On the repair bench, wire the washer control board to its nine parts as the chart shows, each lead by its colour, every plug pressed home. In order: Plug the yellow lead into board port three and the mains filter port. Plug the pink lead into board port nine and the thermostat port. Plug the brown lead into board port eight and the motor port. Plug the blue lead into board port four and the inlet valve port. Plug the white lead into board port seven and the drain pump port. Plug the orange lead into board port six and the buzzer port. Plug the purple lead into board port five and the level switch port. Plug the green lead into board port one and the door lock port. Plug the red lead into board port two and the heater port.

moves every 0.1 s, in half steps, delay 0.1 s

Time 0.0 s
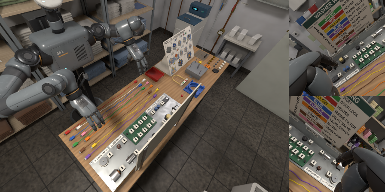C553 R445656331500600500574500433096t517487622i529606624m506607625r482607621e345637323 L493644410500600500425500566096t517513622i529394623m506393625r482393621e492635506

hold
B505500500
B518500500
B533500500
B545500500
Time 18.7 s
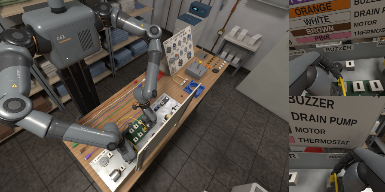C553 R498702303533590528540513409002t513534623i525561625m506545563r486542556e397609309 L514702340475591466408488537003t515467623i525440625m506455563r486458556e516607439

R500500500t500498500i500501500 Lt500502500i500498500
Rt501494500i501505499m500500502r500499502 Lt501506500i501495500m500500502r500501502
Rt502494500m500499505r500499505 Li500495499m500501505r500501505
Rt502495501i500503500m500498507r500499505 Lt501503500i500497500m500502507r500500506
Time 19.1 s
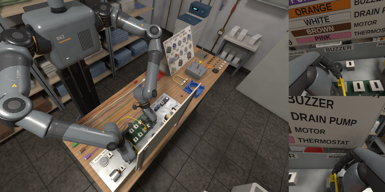C553 R498702303532591527540513409010t514529623i525566624m506545566r487542559e397609309 L514702340475591466408489537011t515473623i525435625m506455566r487458558e516607439

Rt502498501m500499507r500499506 Lt501501500m500501507r500501506
Rm500500506r500499505 Lt501500500m500500506r500501505
Rt501500500r500499504 L498498501r500501504
R500496500 L498496501
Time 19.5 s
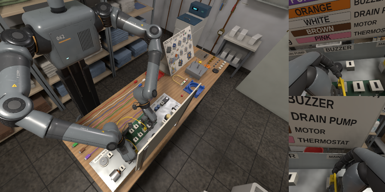C553 R498702303533591527540513409012t516527624i525566625m506543573r487540565e397609309 L514702340475591466408489537012t516473623i525434625m506457573r487459565e516607439

R500490500m500500501r500500501 L501490502m500500501
R500480500i500499500r500500501 L501478502501500498500t501499500
R498462499497500503500 L503456503505500496500
R493444496494498506500t501501500 L502438508508502493500t500499500i500501500
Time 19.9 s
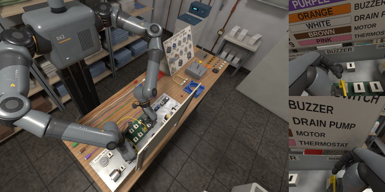C553 R498699303532591527540513409012t516527624i525566625m506544575r487540566e396608308 L514698341476591467408489537011t517473623i525434625m506457574r487460566e516605439

R483438499491498511500i500499500 L504436526512502490500t500497500i499505499
R470444505488498514500 L504446547515502487500t500499500i500501500
R451462517484496515500 L503466572519502486500
R433480527482496518500 L501486592519502486500
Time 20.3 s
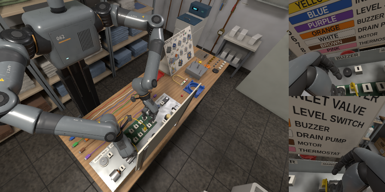C553 R493687303524595520541508409010t517527624i525565625m506544575r487540567e393599306 L515685348483596476408493538008t517471623i525437625m506456574r487460566e518595444

R420492533483496520500 L501498600518502484500
R415496536482496518500 L502504604518500484500e503470549
R413500537482498518500 L500504604519500486500
R414502535483498520500 L500500602519502486500
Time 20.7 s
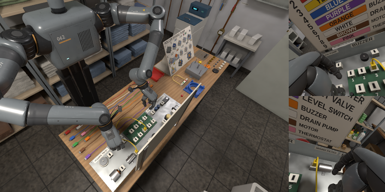C553 R475685310512599507543501410010t517527624i525565625m506544575r487540567e386593304 L516685371495599489407499538009t517472623i525436625m506457574r487460566e520588454

R416500534483496520500 L500500602519502486500
R417502538483496520500e489482499 L500502604521502485500
R418502540483496520500 L500500604521502485500
R418506540481496520500 L502500604520500483500
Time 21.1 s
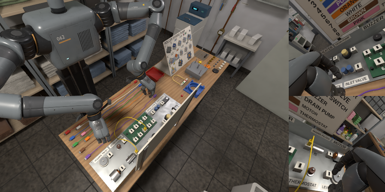C553 R456685317498600494545495411010t517527624i525565625m506544575r487540567e381589303 L516684394506600503408504539009t517472623i525436625m506457574r487460566e519584466

R418510540480496523500 L502508604522500483500
R419512537478496523500 L502512602523502480500
R421514537478496523500 L501516598525502480500
R425516535478498523500 L499516592525502480500
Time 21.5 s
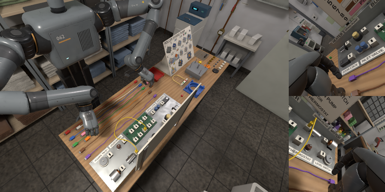C553 R437686324483596478549489414010t517527624i525565625m506544575r487540567e383590304 L517686417520596519410510542009t517472623i525435625m506457574r487460566e516582477

R433520533478498523500e562524510 L497518587523502480500
R444524528480496523500e577522518 L496520576521500481500e507514481
R456532522479496521500e581528525 L496528564524500482500e518510428
R465542517479496521500e581542532 L501538550525502480500e523524397
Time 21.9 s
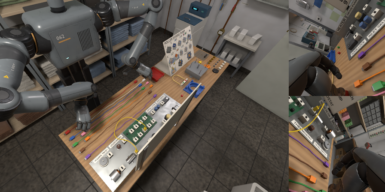C553 R423691331469587462554483417010t517527624i525565625m506544575r487540567e394595306 L516690436533588535412516544009t517472623i525435625m506457574r487460566e516584478

R478540511483498520500e566540532 L501538531521502481500e513538412
R487530506490498514500e547526525 L498530515515500487500e510542445
R494516506494498506500e526516515 L498518507510500493500
Re510506505
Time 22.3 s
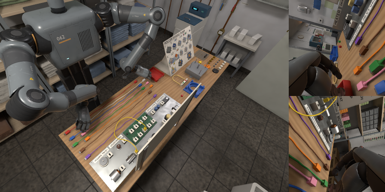C553 R418698332460578452558481421010t517527624i525565625m506544575r487540567e409603312 L517697443543578546414519548009t517472623i525435625m506457574r487460566e520591461

hold
L500500500
hold
hold
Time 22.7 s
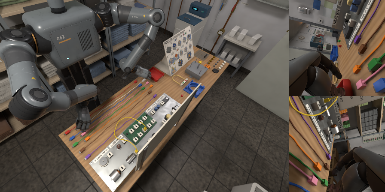C553 R418698333460578452558480421010t517527624i525565625m506544575r487540567e410604313 L517697443544577546415519548009t517472623i525435625m506457574r487460566e520593460

R504522499492502509500e527518519 L501522498508498493500
R506544500484502515500e552538541 L500544494515498487500
R509552501482500518500e556548552 L498552492518500484500e488574435
R507548502482500516500e547546552 L498550494518498484500e482568428
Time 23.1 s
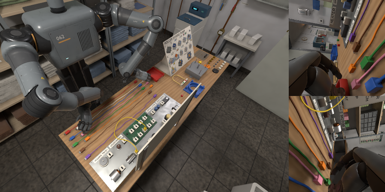C553 R419705332453569445559478422010t517527624i525565625m506544575r487540567e418611321 L517704442549569554416521550009t517472623i525435625m506457574r487460566e519604451

R505538503483502513500e537540547 L497540497514498485500e478558442
R501528504487502512500e526532538 L496530499513500488500e481544458
R499518504e518516526 L496518499e485526471
R501510504e513504515 L498510499e492508481
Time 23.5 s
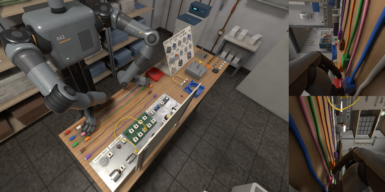C553 R419711333447559439560476424010t517527624i525565625m506544575r487540567e424617328 L517711442554559560417524551009t517472623i525435625m506457574r487460566e515613442

L500504500500500500500e497500490
hold
hold
Rt500503500i500497500 Lt501499501i500503500
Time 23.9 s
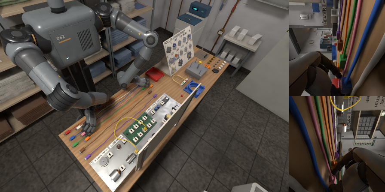C553 R419712333447559439560476424010t516528624i525565625m506544575r487540567e425617330 L516712442554559560417524551009t516471623i525435625m506457574r487460566e514614439

Rt500505500i499495500 Lt500497501i499506500
Rt500505500 Lt500496500
Rt500505500i499494500 Lt500494500i499506500
Rt500505500i499493500 Lt501497499i500503499
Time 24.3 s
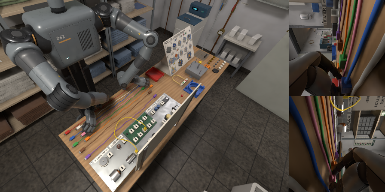C553 R420712333447559439560476424004t516532624i525562625m506544575r487540567e425617330 L517712442554559560417524551004t516469624i525440625m506457574r487460566e514614439

Rt501503499i500495498 Lt501493498i499507497m500500499r500500499
Rt501510497i499488496m500500498r500500498 Lt502489496i499511495m500500497r500500497
Rt502516496i499483494m500500497r500500497 Lt502486496i499514495
Rt502516495i499482494m500500497r500500497 Li499513495m500500497r500500497
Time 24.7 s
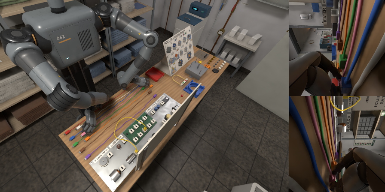C553 R420712333447559439560476424002t516534624i525560626m506544574r487540566e425617330 L517712442554559560417524551002t516468623i525441625m506456573r487459564e514614439

Rm500500497r500500497 Lm500500497r500500497
Rm500500497r500500497 Lm500500497
Rm500500497r500500497 Lm500500497r500500497
hold
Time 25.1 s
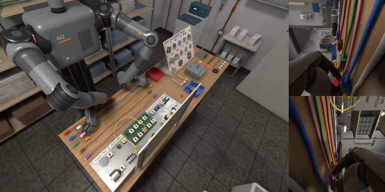C553 R420712333447559439560476424000t514535623i525560626m506544570r487540562e425617330 L517712442554559560417524551002t515467623i525442625m506456569r487459561e514614439

R499500498t504517495i498480492m500500497r500500497 L499498498t504485495i499515494m500500497r500499497
R504492499503500497500t505521493i498476490m500500497 L497486490495500504500t504480493i498519492m500500497e503480489
R508478498508500493500t505522492i498476489m500500497r500501498e510464493 L494470481490500507500i498520491r500499498e504456480
R517456495514500485500m500500497e512430486 L493446469485498513500t505480493m500499498r500499499
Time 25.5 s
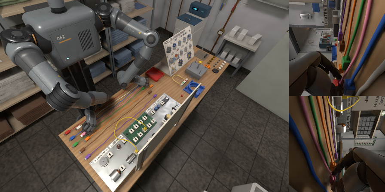C553 R420711333448561440560476423000t513535624i525559626m506544566r487540559e425616329 L516710440553561558417524550001t515467623i524442625m506456565r487459558e515612438

R525440492519500480500m500501498r500501499e497412470 L490426459479498519500r500499499
R527430492523502478500r500501499e478400456 L487414452475498522500t506480493
R527428492525502478500r500501499 L486410448473498523500
R526428490526502475500 L485412444473500523500
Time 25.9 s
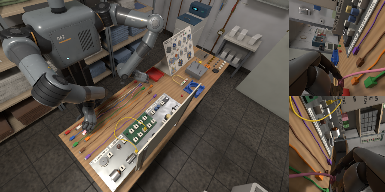C553 R426698332458577451556480420000t512535623i524558625m506545564r487542557e425598323 L514694431542577547413520546001t514466623i524442625m506455564r486457557e518593441

R528432487526502475500e430410455 L483420436473500523500
R534446488524502476500e423430461 L482440428473498523500e496448556
R541462483524502476500 L483460417473498523500
R548478479524500476500 L487480408473498523500
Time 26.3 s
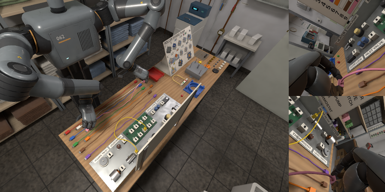C553 R434685330474591468552486416000t512535623i524558625m506545564r487542557e411579314 L509679415527591530410513542001t514466623i524442625m506455564r486457557e517574453

R551490476526500475500 L489494401472498523500
R553496475526502475500 L485498396472498523500
R555496475524502476500 L482498395473500523500t507480493
R554496477524502476500 L483500396473500523500
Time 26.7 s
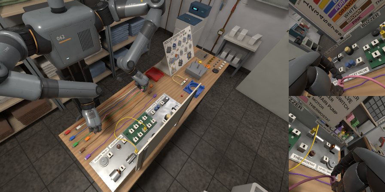C553 R448683325493599489549494413000t512535623i524558625m506545564r487542557e395572309 L505677389509599508408505539001t514466623i524442625m506455564r486457557e517574451

R554496477526500475500 L484500398471498521500
R553496475525500473500 L484500398472498523500
R551498476525502473500 L486500398472500523500
R551498476526502475500 L485500396472500523500
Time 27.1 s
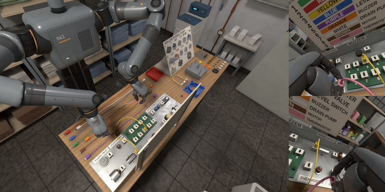C553 R460682321512599509548502412000t512535623i524558625m506545564r487542557e387573307 L501677366492599487407497538001t515467623i524442625m506455564r486457557e518579446

R553498475526500475500 L483500396472498523500e498528465
R551500476526500475500 L482506401472498523500e494530460
R550504478526502475500 L482516407471498521500e496544468
R543516483524502476500 L485538431473498521500e500560479
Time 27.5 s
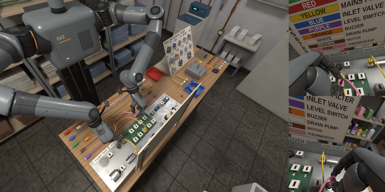C553 R472682316529592527548510413000t512535623i524558625m506545564r487542557e383577305 L497677343475591467408489538001t515467623i524442625m506455564r486457557e517586438

R533532492522502477500e500520494 L491558457475500520500e500566492
R520554502519502482500e498562492 L492572481478500517500e498568501
R509566510514502485500e489580491 L492576500483498513500
R503554510509502489500e490564495 L492560507490498507500t507480493i498521491
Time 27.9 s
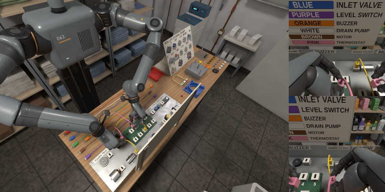C553 R478690316541583539549516414000t511535623i524558625m506545564r487542557e384584304 L495689336465582455410483540001t515467623i524442625m506455564r486457557e517596436

R502536514506500494500e495544497 L492542507t504480493i498520491
R502520514e502524501 L495526504
R502510512e500514500 L497516505
Re500506500
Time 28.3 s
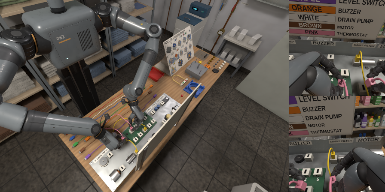C553 R479697319544579542550517415000t511535623i524558625m506545564r487542557e383594304 L493697337464580452410483540001t513466623i524442625m506455564r486457557e516604437

hold
R500500500 L500500500
hold
hold
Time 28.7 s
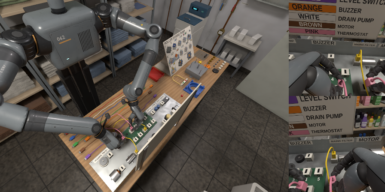C553 R479697319544579542550517415000t511535623i524558625m506545564r487542557e383595304 L493698338464580452410483540001t513466623i524442625m506455564r486457557e516605437

hold
hold
R501502502506512505500 L500502500504494505500
R501506504509522510500 L500504500507486508500
R503508503512524511500 L500506500507484508500
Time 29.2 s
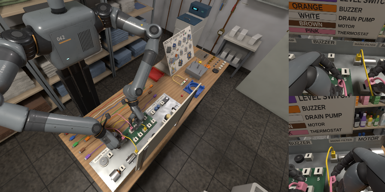C553 R479697319545579542546519414000t511535623i524558625m506545564r487542557e384595304 L493698338463580452409481538001t513466623i524442625m506455564r486457557e516605437

R502508501512524511500 L498508501507486508500
R501510502506514506500 L500508500504492507500
R500510500 L500508500
R499508498 L498508501500500500500
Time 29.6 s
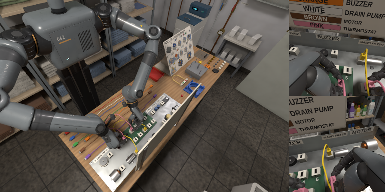C553 R480699320545579540531528409000t511535623i524558625m506545564r487542557e388595304 L493699338463580452408474528001t513466623i524442625m506455564r486457557e515606435

R500506500 L498508501
R501508502 L501508502
R501510502 L501508502
hold
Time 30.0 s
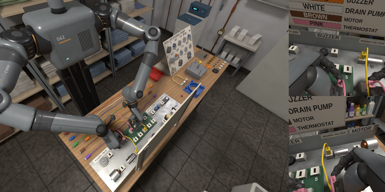C553 R479701319545579540531528409000t511535623i524558625m506545564r487542557e388596304 L493701338463580452408474528001t513466623i524442625m506455564r486457557e515607435

hold
R501506502501500502500
Rt508525490i498475488r500501499 L500506500502500499500t506477491i498523489
R501510502499502504500t508528489i498473486 L500510500503500497500t507474490i498525488
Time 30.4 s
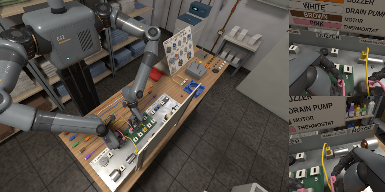C553 R480701319545580540531528409000t511535623i524558625m506545564r487542557e388596304 L493701338463580452408474528001t513466623i524442625m506455564r486457557e515607435

R500512500499502509500i498472486 L498512501505500496500i498525487
R500514500497502509500t509528489 L500514500507500496500
R502518501494500508500 L500518500508500493500
R501520502494500508500 L500520500508500493500
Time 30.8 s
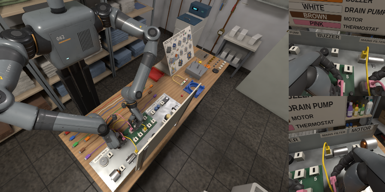C553 R480701319543582538528528408000t510535623i524556625m506545564r486543556e390596305 L493701338465582454407476527000t512466623i524444624m506455564r486457557e514607433

R501524502494500508500 L499522498507500496500
R502524501496500507500 L501524498507500496500
R501524502497498505500 L502526499507500496500
R499526502497498505500 L501526502
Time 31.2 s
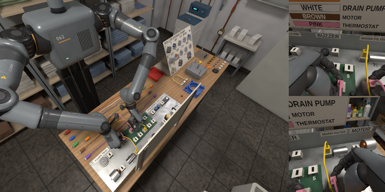C553 R480702320540585534527525407000t510535623i524556625m506545564r486543556e393596306 L493703338469585457406479526000t512467623i524444624m506455564r486457557e513608430

R498528501 L502526501
R498520501 L502520501
R498510501 L501510502
R498502501 L501502502
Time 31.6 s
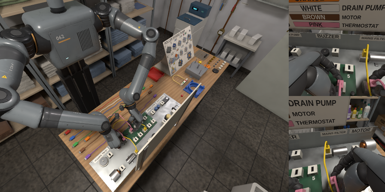C553 R480702319539586533527524407000t510535623i524556625m506545564r486543556e393596306 L493703338470585458406480526000t512467623i524444624m506455564r486457557e513608430

R498496501 L501494502
R499496502 L499494502
hold
hold
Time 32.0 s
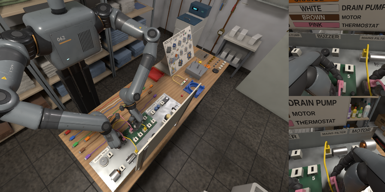C553 R480702319538586534527525407000t509535623i524556625m506545564r486543556e393595305 L493702338470586459406479526000t511466623i524444624m506455564r486457557e513607431

L501496502
Li498524488
Rt509520493i498481491m500500502r500499503 L501498502t507481494i498516493m500500502r500501502
Rt508504498i500497497m500499507r500497506 L500502500t506495498i500502498m500501507r500502506
Rt506493500i501508499m500499507r500499507 Lt506506501i501491501m500500508r500502508
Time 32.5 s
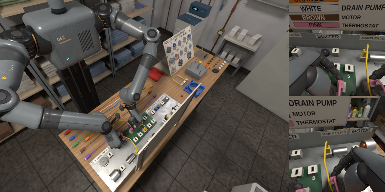C553 R480702319538586534527525407000t509535623i524557625m506545564r486543557e393595305 L493702337470586459406479526001t511467623i524444624m506455564r487458557e513607430

R498494501t506491501i501509500m500500506r500499508 L499498502t505507501i501490501m500500506
R499488498t506491501i501508501m500500506 L499490502t504507501i501491501m500500505r500500505
R497480497t503496501i500503501m500500504e498480499 L501478502t501503500i500497500
R494462495t501500500 L507456508i500501500
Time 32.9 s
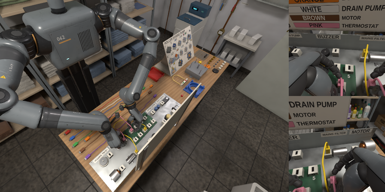C553 R480701319538586534527525407011t516527624i525566625m506544573r487540566e393595305 L493701338470586459406479526012t517473624i525433625m506456573r487460565e513606431

R491444492t499503500 L512438517502500499500t499498500i500503500
R478440488497500503500t499502500i500498500 L518438532505502496500t500494499i500504499r500500499
R461444483492498509500 L523448547508504493500t500499500i500501500r500500499
R445464483488494514500 L527468569515504489500
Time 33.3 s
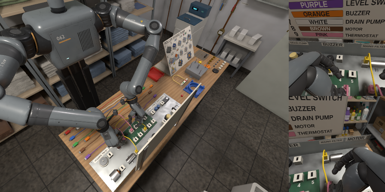C553 R477690317537587533527524407011t517528624i525566625m506544575r487540567e388586305 L496690342471587460405480526009t517472623i525435625m506456575r487460567e516598436

R433484485481492518500 L530486585521504485500
R424496485478492523500 L532496593522504483500r500500501e507458544
R420498485478490523500e474472504 L536498596524504482500
R418498485478490523500 L536498598526504482500
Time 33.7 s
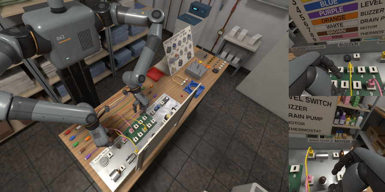C553 R462685313524595522529515405010t517528624i525565625m506544575r487540567e380579305 L502685360479594473404487526010t517472623i525435625m506456575r487460566e519588446

R421498487476492524500 L534500598526506482500
R430502490477492526500 L531504593525506480500
R439506493477490526500 L530506585525506480500
R452508494476490524500 L527508573525506480500
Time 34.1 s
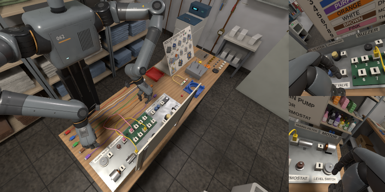C553 R444685310505600506534504406010t517528624i525565625m506544575r487540567e375574305 L510685381493599491404495528010t517472624i525435625m506456575r487460567e519582456

R463510495476492524500 L522508564527504479500
R465512496476492524500 L518508557529504479500
R463512497476490524500 L514510554531506478500
R461512497476492524500 L514512554530506476500
